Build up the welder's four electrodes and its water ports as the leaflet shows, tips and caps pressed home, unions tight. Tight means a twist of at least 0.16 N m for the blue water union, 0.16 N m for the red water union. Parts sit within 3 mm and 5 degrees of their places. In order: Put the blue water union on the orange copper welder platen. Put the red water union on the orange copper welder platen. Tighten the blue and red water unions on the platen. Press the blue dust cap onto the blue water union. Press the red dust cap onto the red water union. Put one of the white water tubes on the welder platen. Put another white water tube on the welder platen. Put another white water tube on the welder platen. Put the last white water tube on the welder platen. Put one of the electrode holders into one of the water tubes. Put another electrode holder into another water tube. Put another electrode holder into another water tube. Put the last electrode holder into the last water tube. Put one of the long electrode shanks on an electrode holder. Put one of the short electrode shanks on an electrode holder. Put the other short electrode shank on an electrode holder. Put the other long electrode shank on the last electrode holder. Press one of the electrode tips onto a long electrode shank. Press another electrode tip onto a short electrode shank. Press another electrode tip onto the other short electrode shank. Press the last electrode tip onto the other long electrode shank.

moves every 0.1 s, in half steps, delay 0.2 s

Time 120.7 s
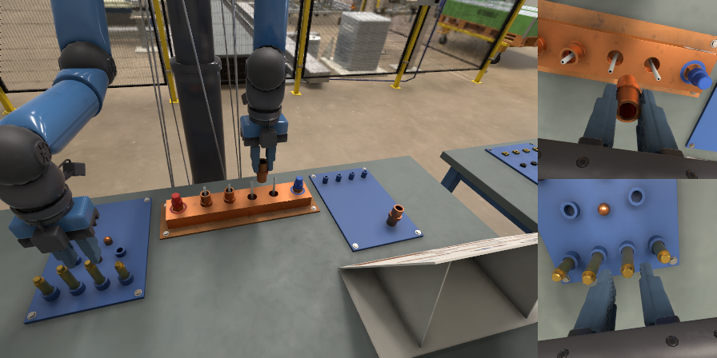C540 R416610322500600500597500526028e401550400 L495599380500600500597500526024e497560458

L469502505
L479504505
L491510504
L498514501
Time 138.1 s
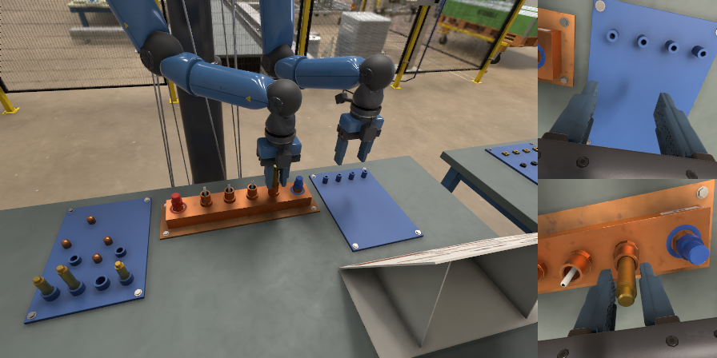C540 R504614379500600500597500526028e435547417 L554605400500600499597500526060e504560461

R426500425
R414500436
R408500442
R408500445
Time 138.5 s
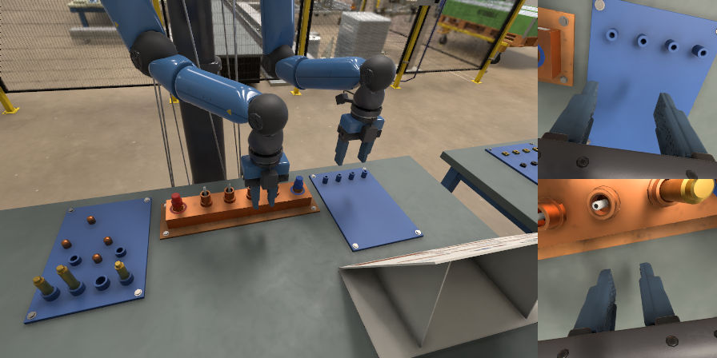C540 R491614361500600501597500526028e428548411 L554605399500600500597500526060e504560461

R409502447
R407502448
R406502446
R407502448
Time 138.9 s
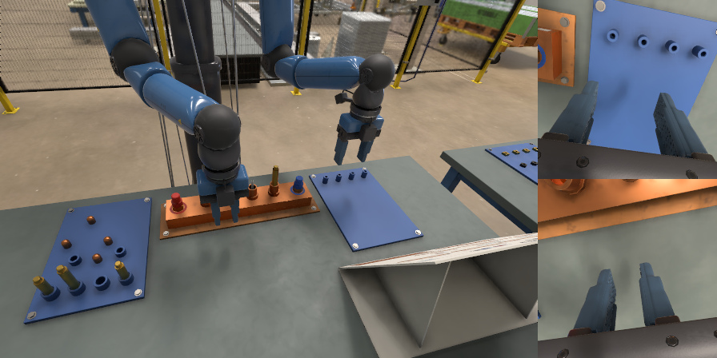C540 R471614349501600500597499526028e418551410 L554605399500600499597500526060e504560461

R406500449
R406500449
R407500450
R411500450
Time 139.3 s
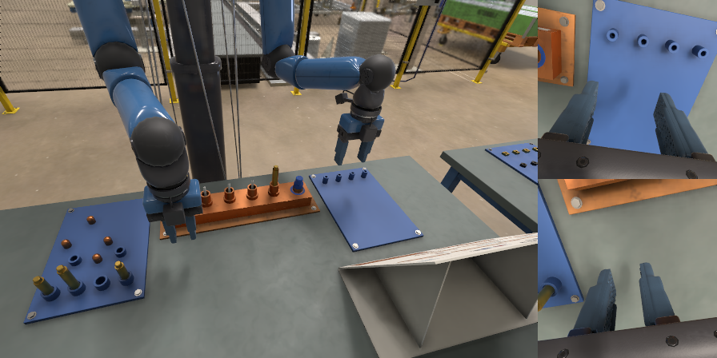C540 R449614337501600500597499526028e411552407 L554605399500600500597500526060e504560461

R418500452
R437500466
R461500479
R481500491
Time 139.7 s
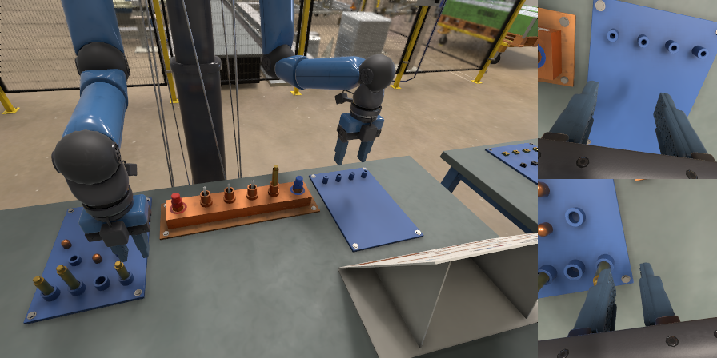C540 R430615326501600500597499526028e405551402 L554605399500600500597500526060e504560461

hold
R500498500
hold
R500504500
